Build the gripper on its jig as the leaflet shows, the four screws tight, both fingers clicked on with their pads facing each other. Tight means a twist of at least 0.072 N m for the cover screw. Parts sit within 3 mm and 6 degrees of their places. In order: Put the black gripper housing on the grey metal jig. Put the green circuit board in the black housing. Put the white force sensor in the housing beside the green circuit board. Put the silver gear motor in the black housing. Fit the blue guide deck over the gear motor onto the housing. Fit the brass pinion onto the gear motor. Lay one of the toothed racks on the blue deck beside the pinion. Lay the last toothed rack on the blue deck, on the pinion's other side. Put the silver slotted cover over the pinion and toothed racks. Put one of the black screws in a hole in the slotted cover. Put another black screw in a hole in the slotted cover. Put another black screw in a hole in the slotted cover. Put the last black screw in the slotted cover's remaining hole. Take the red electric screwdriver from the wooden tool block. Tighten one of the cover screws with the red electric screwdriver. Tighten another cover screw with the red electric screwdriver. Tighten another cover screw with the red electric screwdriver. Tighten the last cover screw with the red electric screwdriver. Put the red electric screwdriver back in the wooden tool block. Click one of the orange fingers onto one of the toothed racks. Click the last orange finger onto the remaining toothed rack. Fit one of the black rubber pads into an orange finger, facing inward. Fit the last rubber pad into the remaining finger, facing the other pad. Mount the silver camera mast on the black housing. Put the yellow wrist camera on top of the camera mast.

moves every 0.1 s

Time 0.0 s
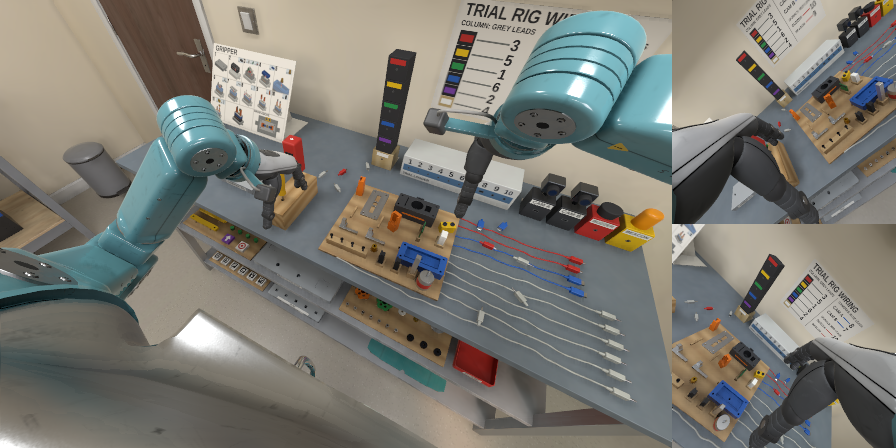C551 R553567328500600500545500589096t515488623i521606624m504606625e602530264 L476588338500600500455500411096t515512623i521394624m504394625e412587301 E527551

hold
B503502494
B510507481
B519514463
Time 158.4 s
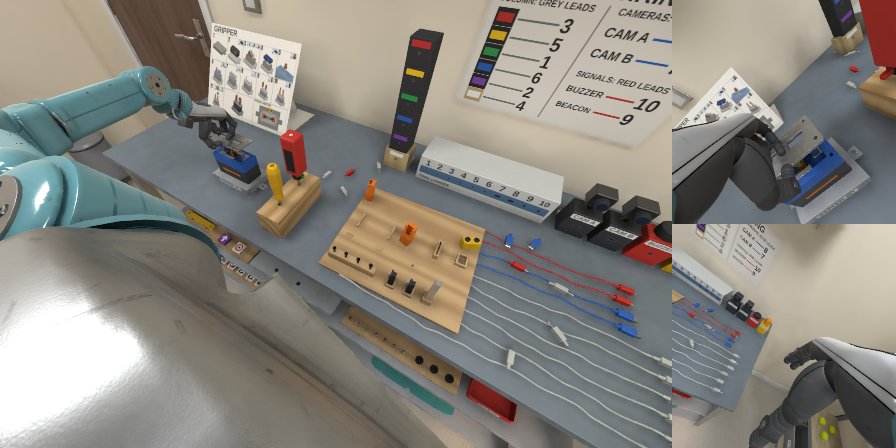C552 R638538210500600500570500571096t515488623i521606624m504606625e599531138 L422606404502600503449504414008t517469606i518437608m506456563e395546314 E545552

L498512500
L499507500
Lt502492497i501510495m500499500
L500500500
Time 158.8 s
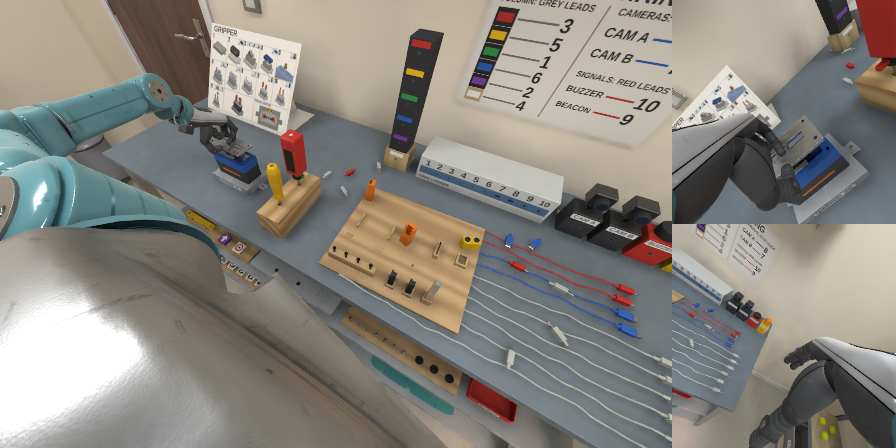C552 R638538210500600500570500571096t515488623i521606624m504606625e599531138 L422608404502600503448503415008t518469606i518437608m506455563e395547314 E545552

L500500500
hold
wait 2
L500501500500501500500
L500503499499501501500
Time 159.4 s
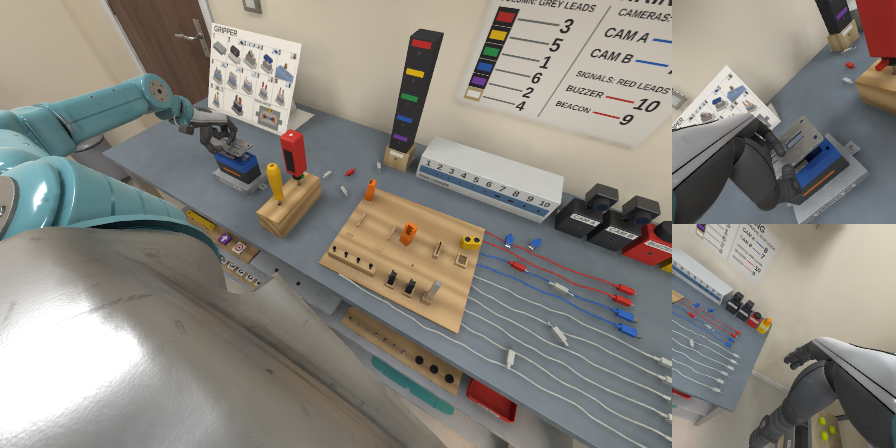C552 R638538210500600500570500571096t515488623i521606624m504606625e599531138 L422609404502600503448503415008t518469607i518437608m506455563e395547314 E545552

L500505499499500502500
L500506499499500502500
L500505500
L500503500
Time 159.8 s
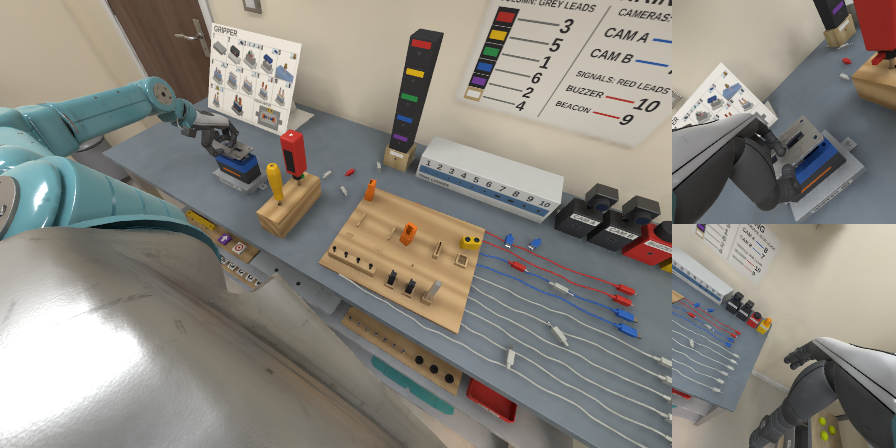C552 R638538210500600500570500571096t515488623i521606624m504606625e599531138 L422611404500600501447501415008t518469607i518437608m506455563e396546315 E545552

L501502500
L501502500
L500503501
L500503501
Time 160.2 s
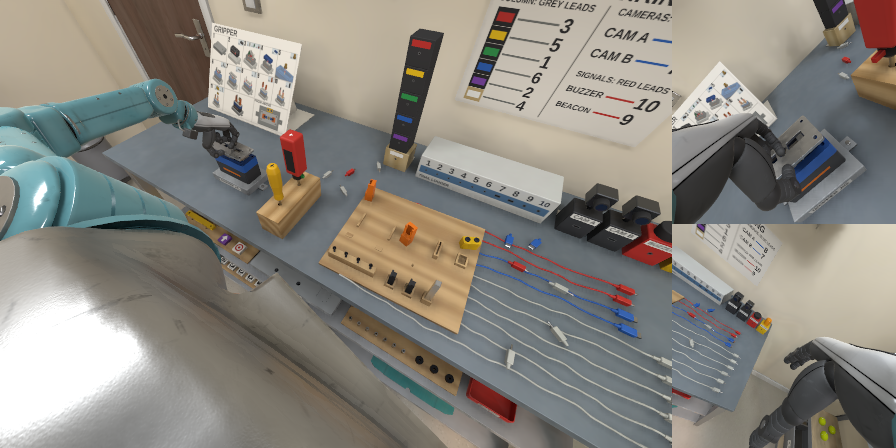C552 R638538210500600500570500571096t515488623i521606624m504606625e599531138 L422612404500600501447501415008t518469607i518437608m506455563e396546316 E545552

L500503500
L500504499
L500504499
L500503500
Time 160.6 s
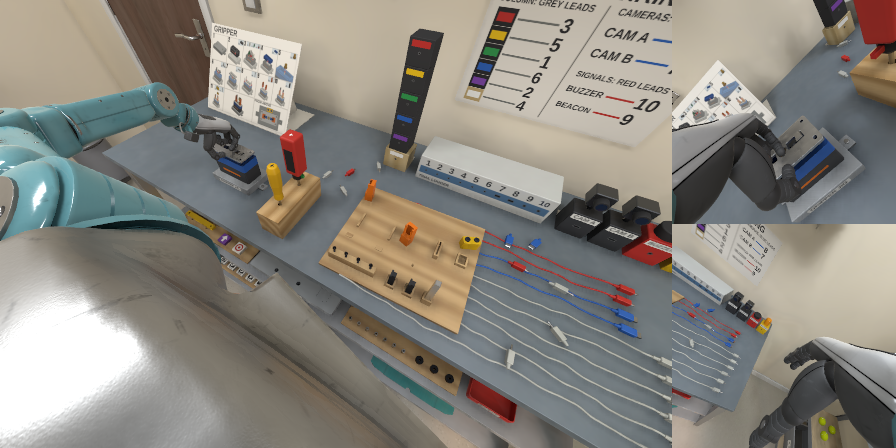C552 R638538210500600500570500571096t515488623i521606624m504606625e599531138 L422614404500600501447501415008t518469607i518437608m506455563e396546316 E545552

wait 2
L500501500t501493497i501507496
Lt500498499i500502499
Lt500501500i500499500
Lt500502500
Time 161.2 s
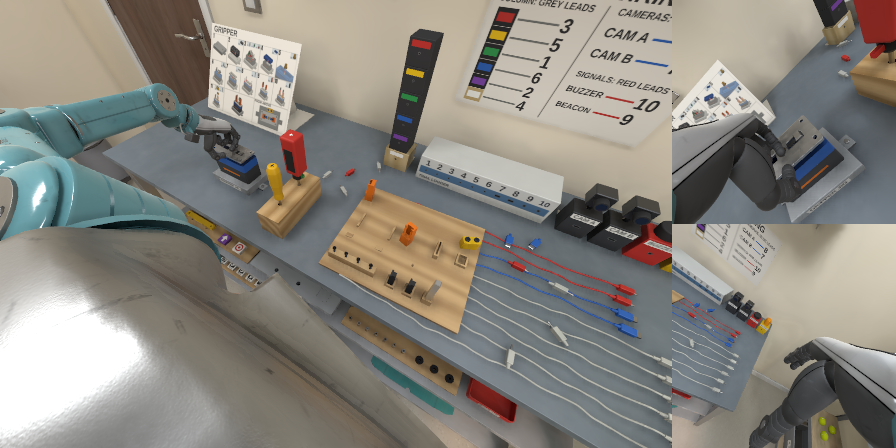C552 R638538210500600500570500571096t515488623i521606624m504606625e599531138 L422614404500600501447501415009t518470607i518437608m506455563e396547316 E545552

Lt500503500i500497500
Lt500503500
Lt499505500i499493500m500501502
Li498492500m500501505
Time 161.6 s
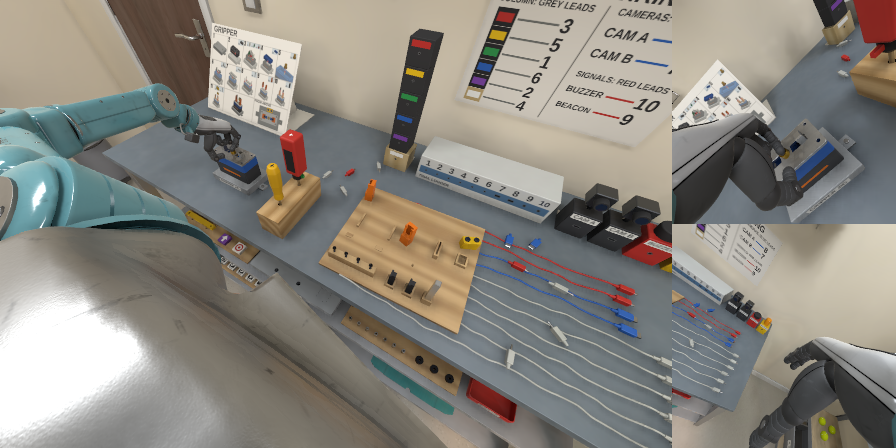C552 R638538210500600500570500571096t515488623i521606624m504606625e599531138 L422614404500600501447501415014t518473606i518434607m506455563e396547316 E545552

Li499493500m500502507
Li499495501m500501507
L500499500m500500506
L500494500
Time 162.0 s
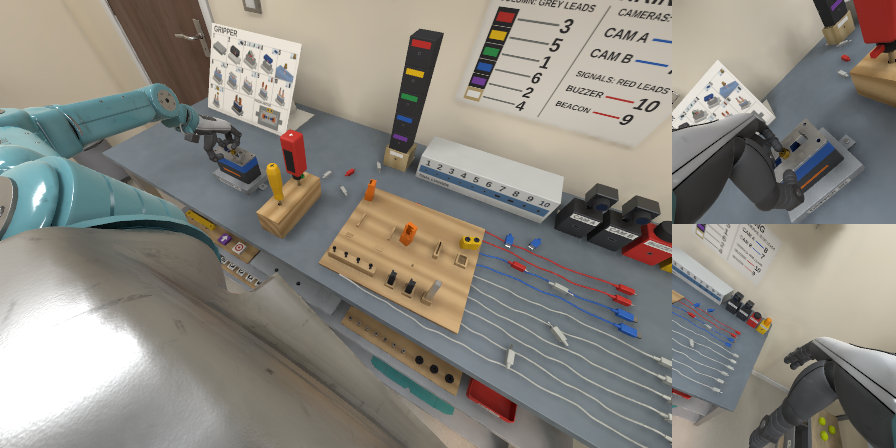C552 R638538210500600500570500571096t515488623i521606624m504606625e599531138 L422614404500600501447501415019t517476607i517427608m506457572e396547316 E545552

L500488500i500500501
L500485500i500502500m500500501
L500486500i500503500
L500491500i500503499
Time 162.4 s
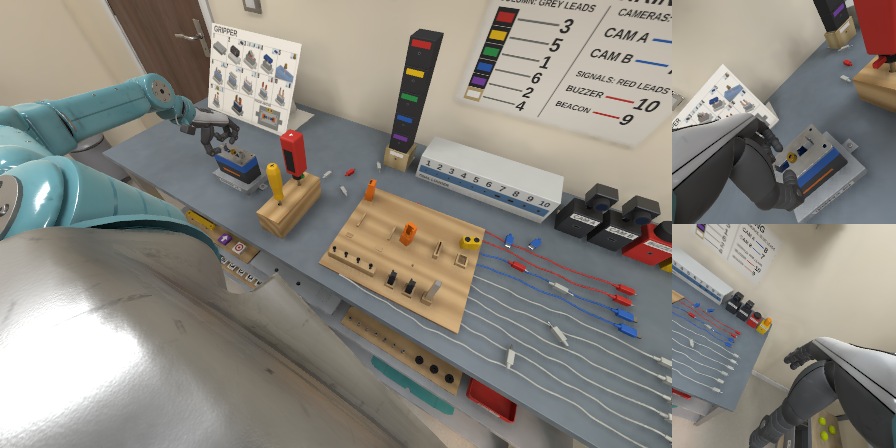C552 R638538210500600500570500571096t515488623i521606624m504606625e599531138 L422608404500600501447501415019t517476607i517428608m506456574e396546315 E545552

L500496501
L500499500
L500499500
hold
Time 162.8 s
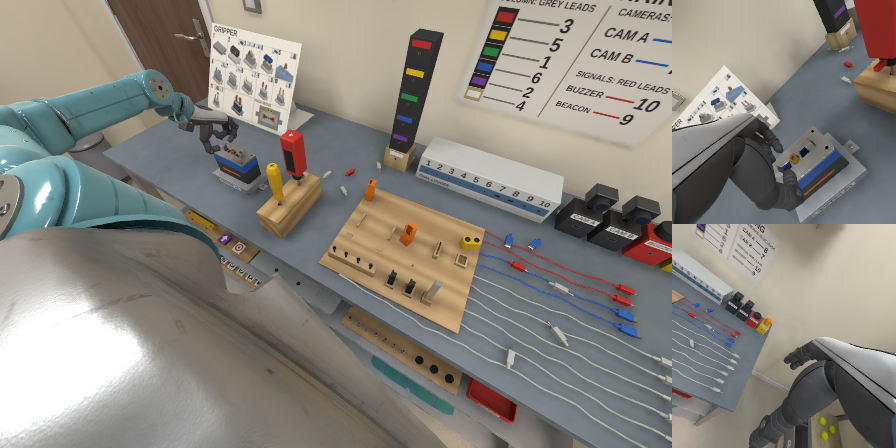C552 R638538210500600500570500571096t515488623i521606624m504606625e599531138 L422607404500600501447501415018t517476607i517430608m506456574e395545315 E545552

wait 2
Lt500501501i500499502m500500501
Lt501505508i500492511m499499512
Lt502518516i502478517m498490532
Lt499528516i506470514m499461547
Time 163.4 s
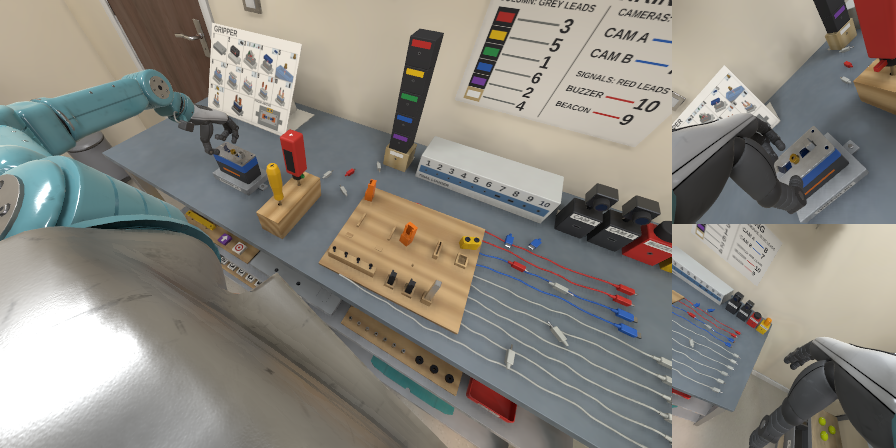C552 R638538210500600500570500571096t515488623i521606624m504606625e599531138 L422607404500600501447501415038t518487619i517414623m505453597e395545315 E545552

Lt500529509i505474505m501441538
Lt498519501i505487500m502454519
Lt498509499i503496499m502474502
Lt498504499m501488499
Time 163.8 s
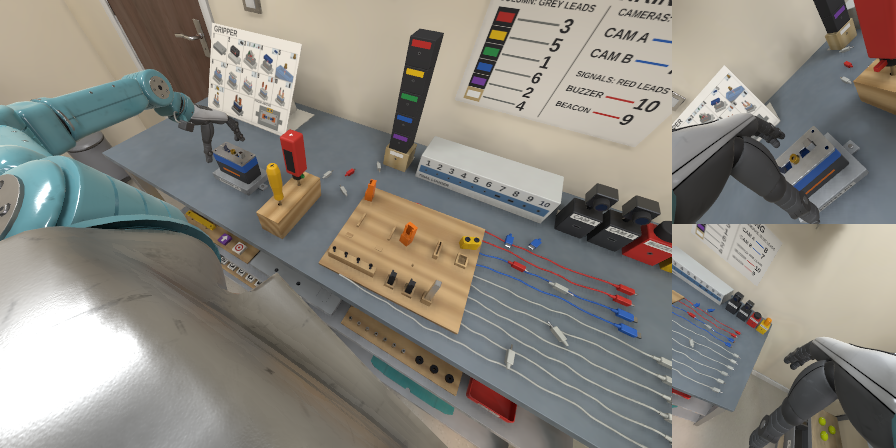C552 R638538210500600500570500571096t515488623i521606624m504606625e599531138 L422607404500600501447501415096t516511623i523395624m506401626e395545315 E545552

hold
Lm500496500
L500494500500502500500t500493501i500505501m500509500e500503499
L501484499500505500500t500488501i500511501m500512500e500503500
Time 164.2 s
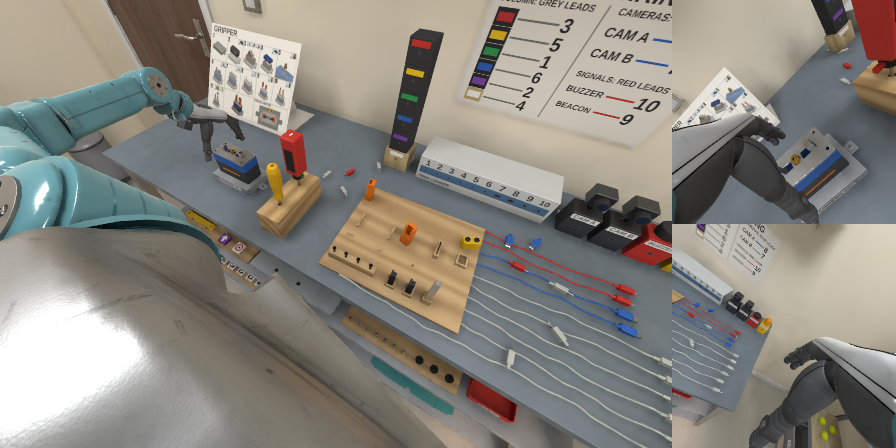C552 R638538210500600500570500571096t515488623i521606624m504606625e599531138 L422605404500600501445501416095t515508624i524398625m507399625e395546315 E545552

L503473497500509500500t500488501i500512501m500512500
L507464494499513500500t500488500i500511500m500512500
L513459489499516500500t500488500i500511500m500512500
L521457484500519500500t500487500i500511500m500512500
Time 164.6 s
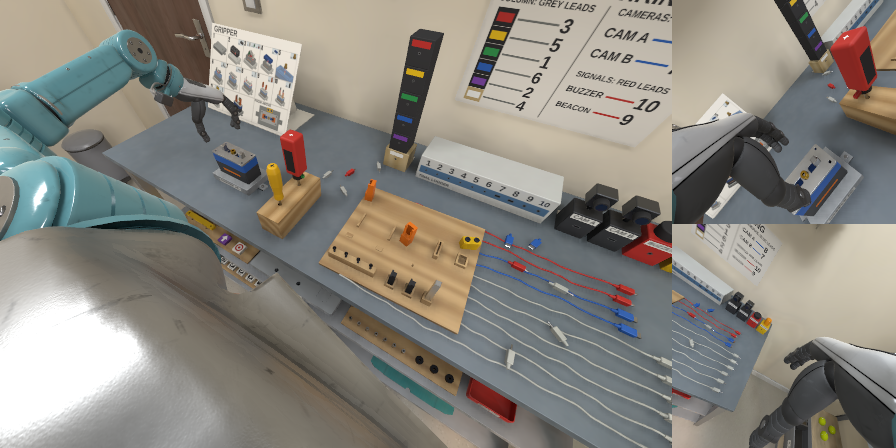C552 R638538210500600500570500571096t515488623i521606624m504606625e599531137 L426590400500600501430501429064t515493624i524413626m507414625e395545315 E545552

L527461478500519500500t500487500i500511500m500512500
L533467473499519500500t500489500i500511500m500512500e500501500
L537474469499519500500t500490500i500512500m500512500
L540480468499520500500t500491500i500513500m500512500
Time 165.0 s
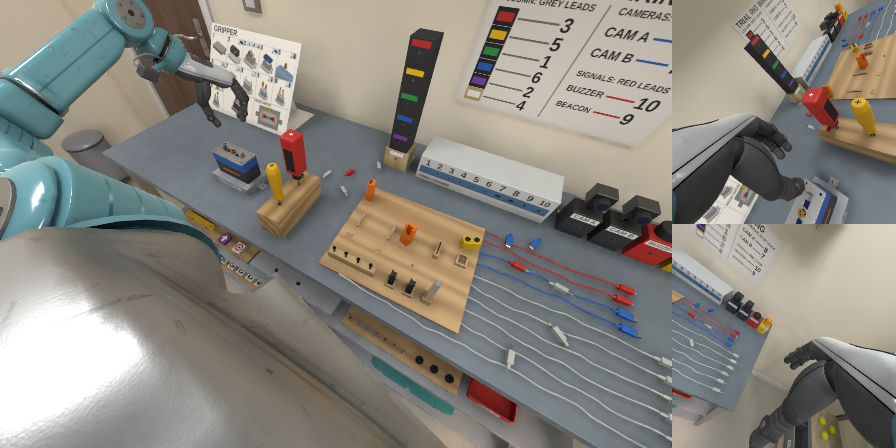C552 R637538210500600500570500571096t515488623i521606624m504606625e599531138 L440576389500600501413501451037t515480624i524427626m507429625e395545314 E545552

L541486466499520500500t500491500i500513500m500511500
L542490465499519500500t500490500i500506500m500505500
L542494465499519500500t500500499m500501500e502500503
L543496465499520499500t500494498i499505498m500505498e504501506
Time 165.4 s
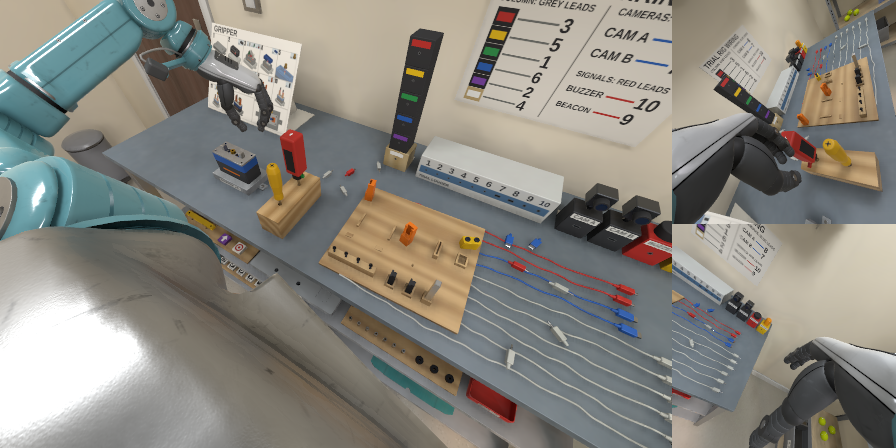C552 R638538210500600500570500571096t515488623i521606624m504606625e599531138 L458573374499600501403500477022t515472624i524436626m507436625e395544315 E545552

L543499465499520499500t500499500i500503500m500502500
L543501465499519500500t500498501i500502500
L543502465499519500500t500499501
L542503465499519499500t500494499i500503499m499503499
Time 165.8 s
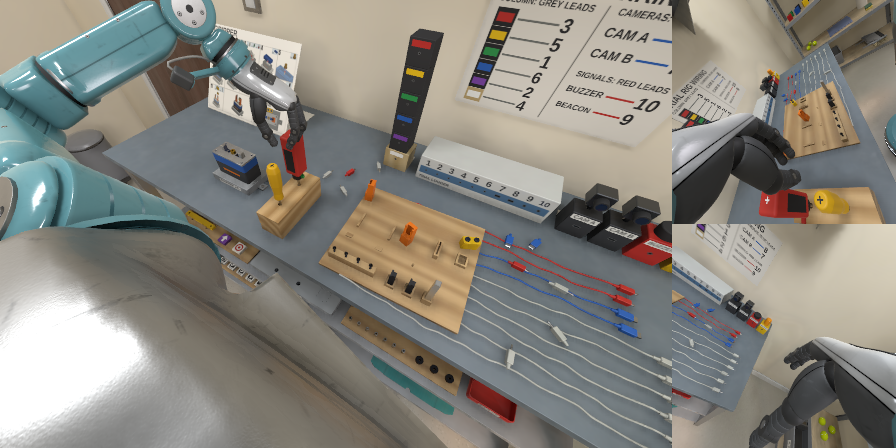C552 R638538210500600500570500571096t515488623i521606624m504606625e599531138 L474573361499600501400499502017t515470624i524439625m507438625e398542319 E545552

L542505465499519499500t500498500i500499500m499500500
L542508465499519499500i500499500m500499500
L541511466500519500500
L541514466500519500500
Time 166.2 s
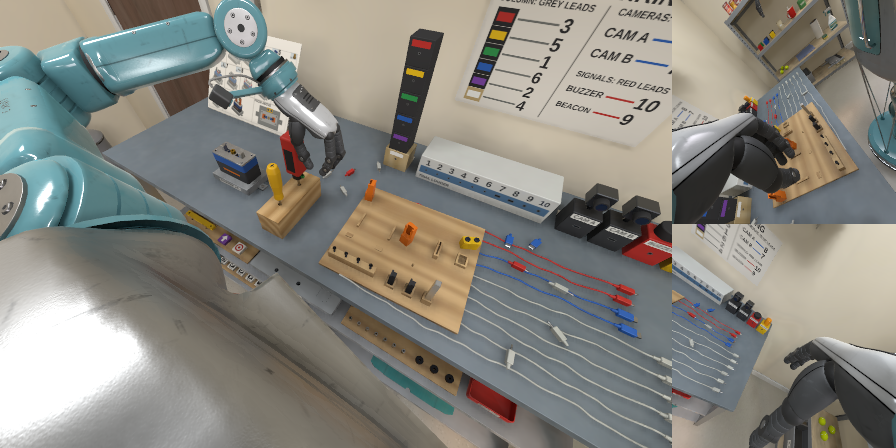C552 R638538210500600500570500571096t515488623i521606624m504606625e599531138 L491576346500600501405499530015t515468624i524438625m506438625e405536328 E545552

L540518467500519499500
L538522468499519499500
L535527470499519499500e537489526
L533533473500519499500e542490525
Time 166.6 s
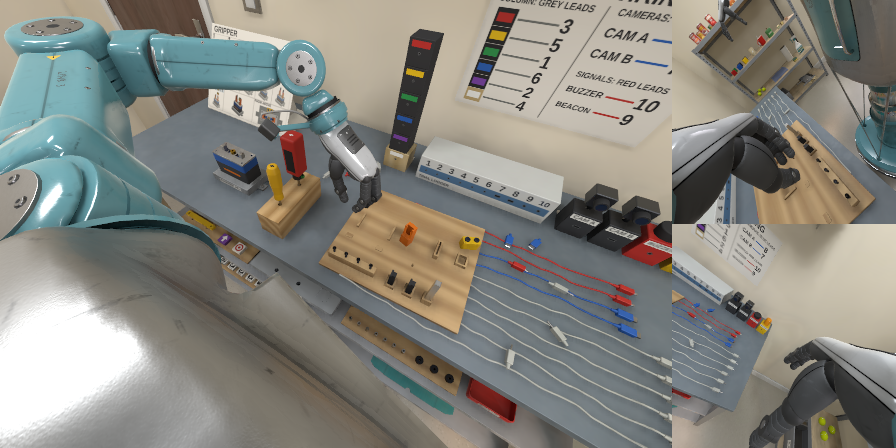C552 R638538210500600500570500571096t515488623i521606624m504606625e599531138 L508585333500600500417500555015t515468624i524438625m506438625e419532339 E545552

L529538477500519499500
L523543481500519500500
L517543486500517500500
L511541491500515499500
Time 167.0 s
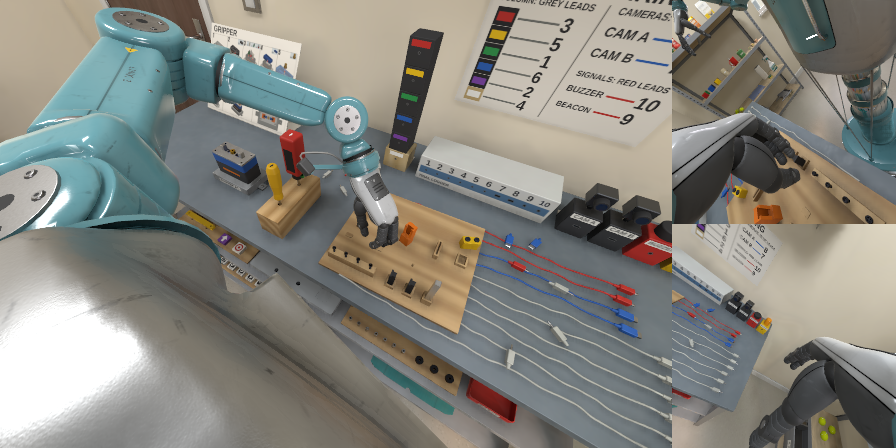C552 R637538210500600500570500571096t515488623i521606624m504606625e599531138 L518604324499600500437500578015t515468624i524438625m506438625e437532347 E545552

L507535495500513499500
L504529497500510500500e520510504
L502523498500507500500e513508502
L501516499e508506501
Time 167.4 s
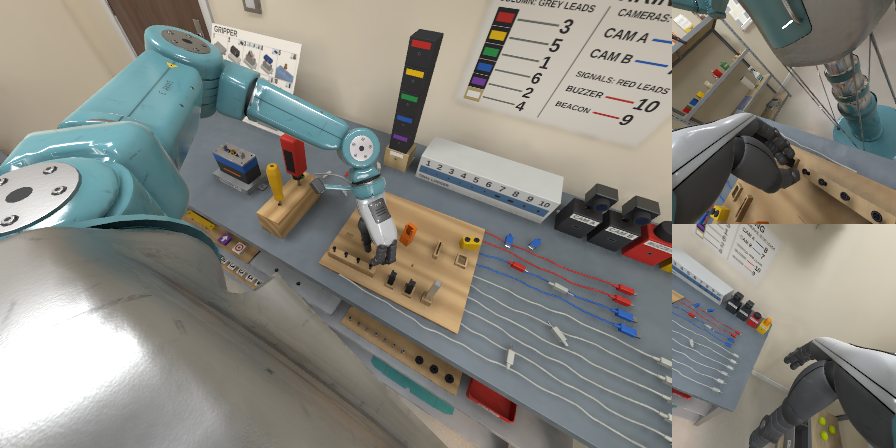C552 R638538210500600500570500571096t515488623i521606624m504606625e599531138 L520617323500600499448500585015t515468624i524438625m506438625e446538349 E545552

L500510500501502500500
hold
L500502500500500500500
hold
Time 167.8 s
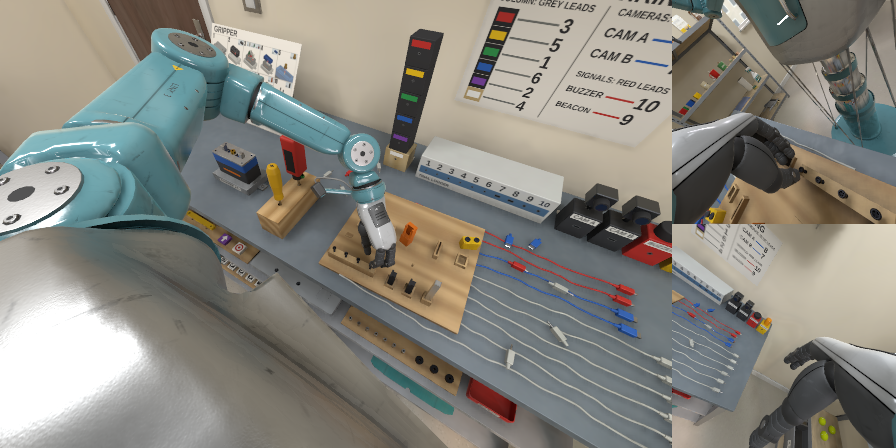C552 R638538210500600500570500571096t515488623i521606624m504606625e599531138 L520618322500600500449500586015t515468624i524438625m506438625e448538349 E545552

hold
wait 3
L500505500
L500511500
L500515500
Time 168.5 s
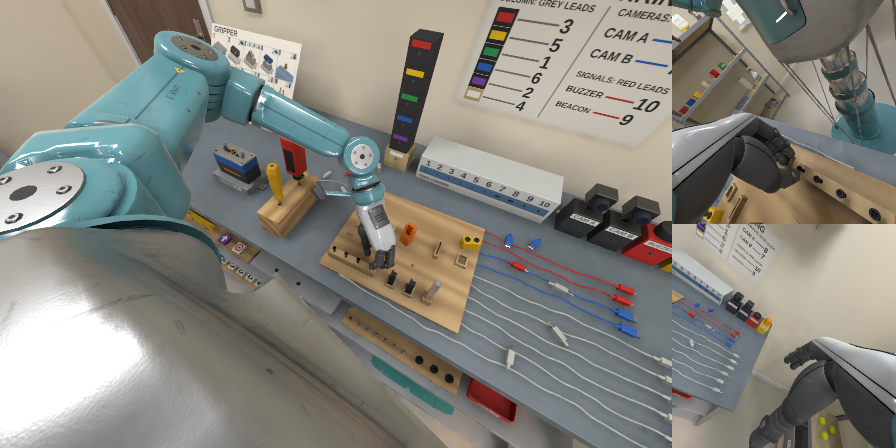C552 R638538210500600500570500571096t515488623i521606624m504606625e599531138 L520621323500600500449500586015t515468624i524438625m506438625e448540349 E545552

L500515500
L500512501
L500509500
L500505500
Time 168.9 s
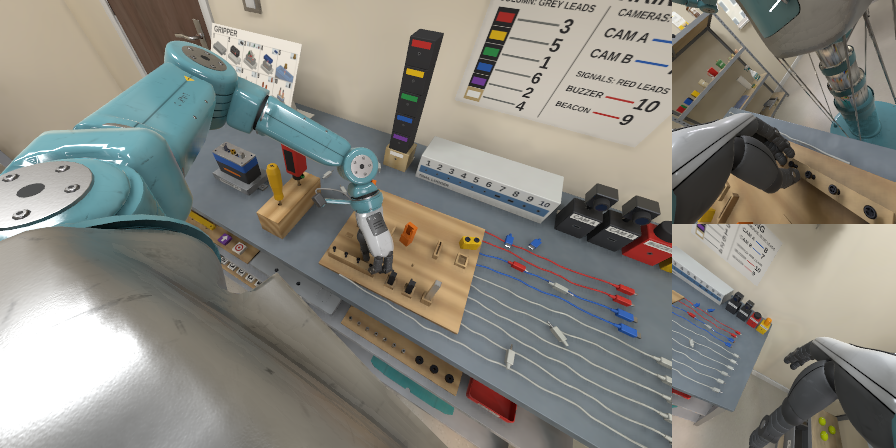C552 R638538210500600500570500571096t515488623i521606624m504606625e599531138 L520625323500600500449500586015t515468624i524438625m506438625e450542349 E545552

hold
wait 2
Lt500495500i500505500m500505500
hold
Lt500495500i500505500m500505500
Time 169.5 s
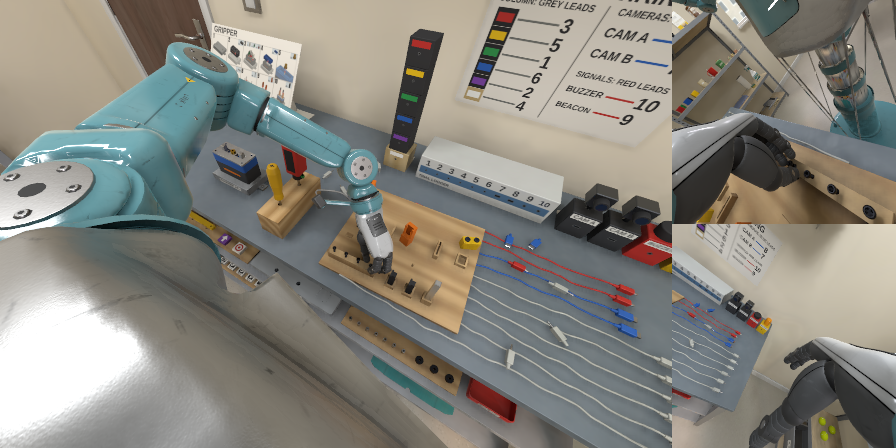C552 R638538210500600500570500571096t515488623i521606624m504606625e599531138 L520626323500600500449500586009t515465624i524441625m506441625e450543349 E545552

Lt500495500i500505500m500505500
Lt500495500i500505500m500505500
Lt500495500i500505500m500505500
Lt500498499i500501499m500501499
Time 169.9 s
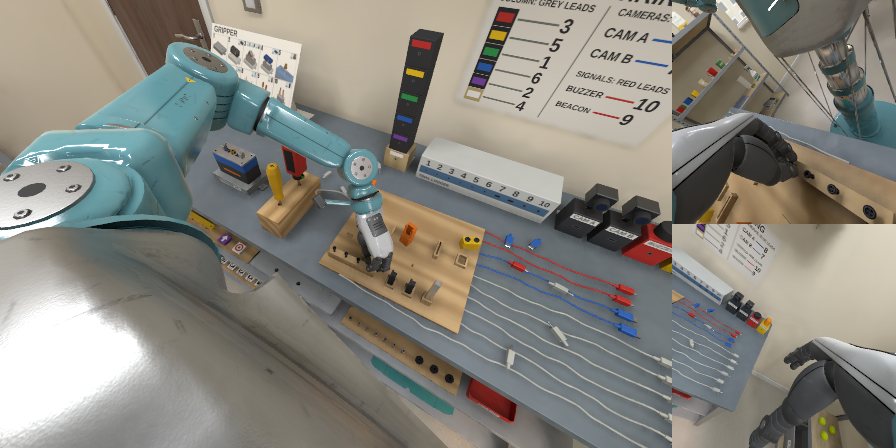C552 R638538210500600500570500571096t515488623i521606624m504606625e599531138 L520626323500600500449500586001t515462625i524446626m507446626e450543349 E545552

hold
hold
hold
hold
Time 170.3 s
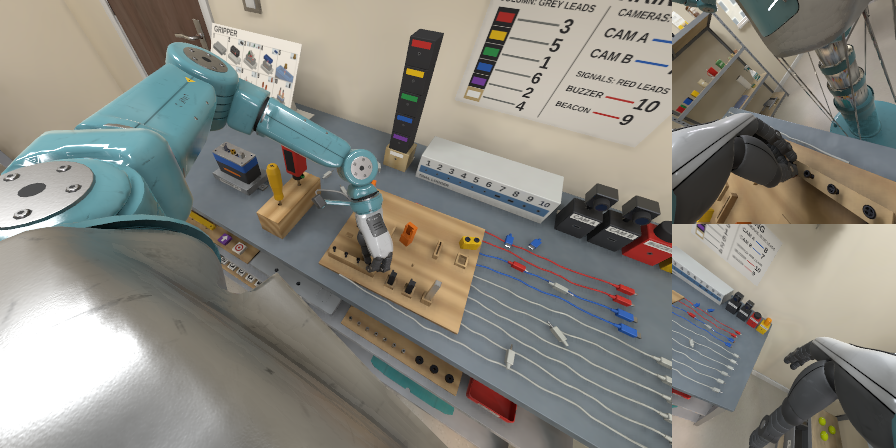C552 R638538210500600500570500571096t515488623i521606624m504606625e599531138 L520626323500600500449500586002t515462624i524445625m507445625e450543349 E545552

hold
L500499500
L500498500
L500496500
L500494500
